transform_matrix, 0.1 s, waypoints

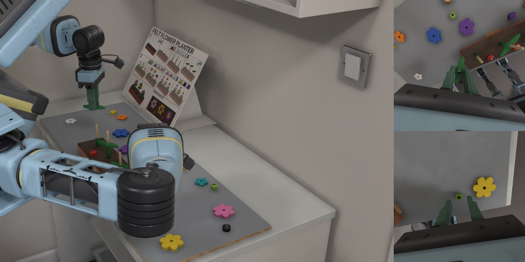R 379 -323 54, 0 0 -100, -17 -98 0, 36. L 489 141 162, 0 0 -100, -75 -67 0, 20. Base. Camera -214 -1161 784, 59 68 -44, 76 -65 1
right matrix: 0.985 -0.174 -0.004 0.379 -0.174 -0.985 -0.002 -0.323 -0.003 0.003 -1.000 0.054; gripper: 0.036
left matrix: 0.665 -0.747 0.001 0.489 -0.747 -0.665 0.002 0.141 -0.001 -0.002 -1.000 0.162; gripper: 0.020
base: 0.000 0.000 0.000

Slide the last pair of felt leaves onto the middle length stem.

right matrix: 0.985 -0.174 -0.004 0.379 -0.174 -0.985 -0.002 -0.323 -0.003 0.002 -1.000 0.054
left matrix: 0.506 -0.863 -0.003 0.472 -0.863 -0.506 -0.004 0.106 0.001 0.005 -1.000 0.164; gripper: 0.016
